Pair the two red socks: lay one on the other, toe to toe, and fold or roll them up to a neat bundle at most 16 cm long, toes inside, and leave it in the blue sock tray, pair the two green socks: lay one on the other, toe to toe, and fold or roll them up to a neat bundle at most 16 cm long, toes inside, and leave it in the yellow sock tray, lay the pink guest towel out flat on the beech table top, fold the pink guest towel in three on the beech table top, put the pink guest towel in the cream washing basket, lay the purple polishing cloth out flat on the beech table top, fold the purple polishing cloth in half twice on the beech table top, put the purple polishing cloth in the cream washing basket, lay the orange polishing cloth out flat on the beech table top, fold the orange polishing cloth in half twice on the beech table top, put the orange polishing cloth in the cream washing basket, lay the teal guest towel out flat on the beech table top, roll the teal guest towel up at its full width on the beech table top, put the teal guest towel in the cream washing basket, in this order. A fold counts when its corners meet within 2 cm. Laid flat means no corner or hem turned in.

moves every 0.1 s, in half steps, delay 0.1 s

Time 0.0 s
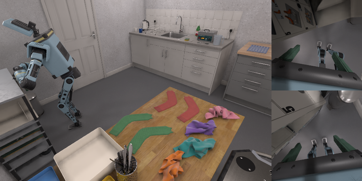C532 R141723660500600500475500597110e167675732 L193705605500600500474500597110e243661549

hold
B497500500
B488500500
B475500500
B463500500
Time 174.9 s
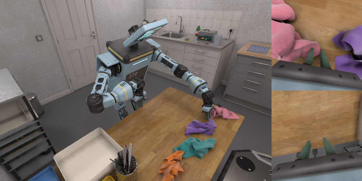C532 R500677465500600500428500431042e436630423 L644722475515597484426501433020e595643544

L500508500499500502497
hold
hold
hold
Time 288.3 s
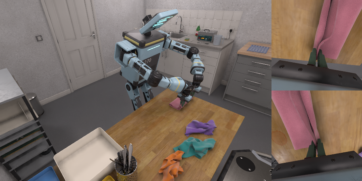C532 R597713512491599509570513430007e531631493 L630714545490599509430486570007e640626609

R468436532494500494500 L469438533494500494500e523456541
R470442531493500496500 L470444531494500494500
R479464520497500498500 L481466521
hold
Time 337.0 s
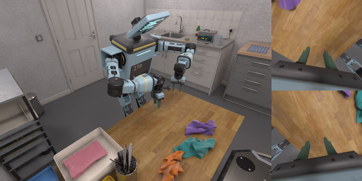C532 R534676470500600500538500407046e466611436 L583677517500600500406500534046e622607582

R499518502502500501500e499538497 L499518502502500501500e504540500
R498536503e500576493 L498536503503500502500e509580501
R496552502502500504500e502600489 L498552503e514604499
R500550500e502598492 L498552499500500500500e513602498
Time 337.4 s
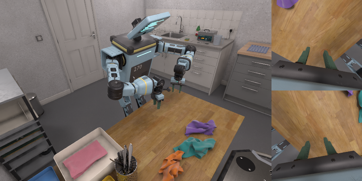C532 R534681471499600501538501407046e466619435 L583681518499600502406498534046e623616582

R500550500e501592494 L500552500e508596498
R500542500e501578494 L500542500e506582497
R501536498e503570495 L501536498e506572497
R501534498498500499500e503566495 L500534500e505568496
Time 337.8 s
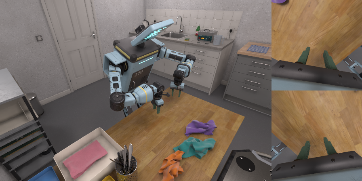C532 R534690471498600502538502407046e466638434 L583691518499600502406498534046e625636581

R500536500e504566498 L500536500498500499500e504568498
R500536500e504566498 L501534498e502568497
R503536499498500499500e504568500 L501536498e500570496
R503532499e503568502 L501532498e499570495
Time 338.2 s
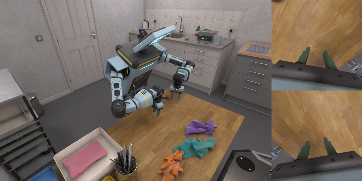C532 R534699471499600501538501407046e467652433 L583699517499600501406499534046e626651581

R501522498e505562503 L501522498499500497500e497564494
R501508498498500499500 L501508498e496542495
L501500498
hold
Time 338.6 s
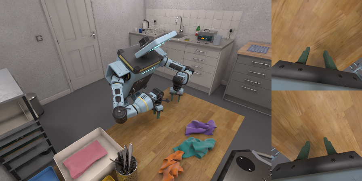C532 R534704470500600500538500407046e468664434 L583704517500600500406500534046e625664580

R500502500 L500504500500500500500
L499504502
L500500500500502500500
R503500495500494500500 L508498491500516500500e506482497
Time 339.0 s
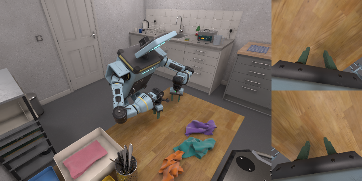C532 R534703470500600500538500407046e468664434 L583704517500600500406500534046e625664580

R508496491500488500500 L515494481500530500500e511466493
R510494487500486500500e502482492 L521492475500534500500
R510494487500486500500 L520492473500536500500
R511494485500486500500e504482493 L522492469500536500500
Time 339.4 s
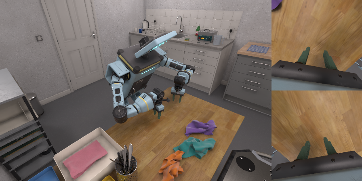C532 R535703469500600500544500410046e469662433 L586703514500600500413500550046e626659578

R513492482500484500500 L526490467500536500500
R514490480500486500500 L528490463500536500500
R515490481501486498500 L531490462500538500500
R519492479500486500500 L533490459500536500500
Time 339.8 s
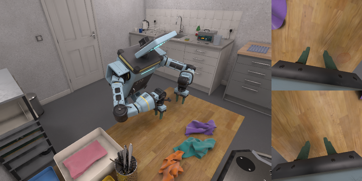C532 R538701465500600500553500415046e470659432 L591701507500600500428500569046e626656574

R520492477500486500500 L535492456500536500500
R518490476500486500500 L536494454498536499500
R517490475500486500500 L539496453498538499500
R516490477500486500500 L540496454498536499500e493480473
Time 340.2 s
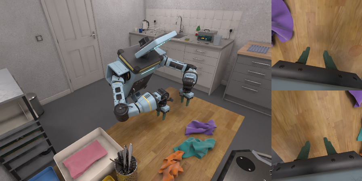C532 R542699460500600500562500422046e472657431 L599699497500600500452500588046e625653569

R518490476500486500500 L541498452500536500504
R519490474500486500500 L540500454500536500500
R517492475500486500500 L538502455500536500497
R517490475500486500500 L538504455498538499500
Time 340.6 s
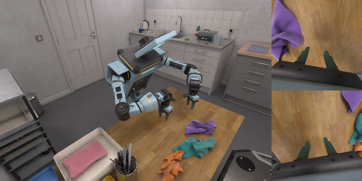C532 R546697455500600500570500429046e474655431 L608698487500600500477499597050e623649562

R517490475500484500500 L537508452498538499500
R517492475499484497500 L536512454498536499500
R514494476499486497500 L535516456498536499500
R512494475500486500500 L535520460498536499500
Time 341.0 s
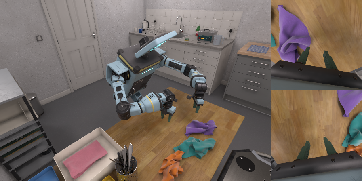C532 R549695449500600500578500437046e476653431 L616700477500600500504500600047e619647554

R513494477500486500500 L533522463500536500500
R514496480500486500500 L528524468500536500500
R514496483500486500500 L523526472498538499500
R513496485500486500500 L517530478498538499500
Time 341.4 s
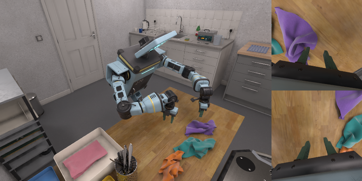C532 R552693444500600500584500446046e477652431 L623705469499600500531500595047e612647545

R512496484500486500500 L512532484499536497500
R509498484500486500500 L507530488499536497500
R507498488498488499500 L503528495500534500500
R504498493498492499500 L501518498500522500500
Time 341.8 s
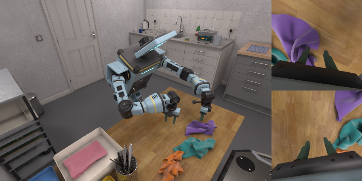C532 R555693441500600501589500455046e479650431 L626711465500600500556500583047e607649540

hold
R500500500
hold
L500502500
L500510500
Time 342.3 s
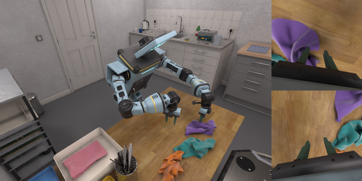C532 R555692440500600500591500458046e480650431 L626713464500600500564500577047e606649539

L500522500499500502500
L499532497496500502500
L499536497
L503534499
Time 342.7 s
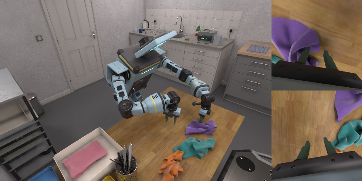C532 R555692440500600500591500458046e480650431 L626717464499600499564501577047e605651539

L503528499499500502493
L498516496
L494506494497500501486
L495502493498500499500
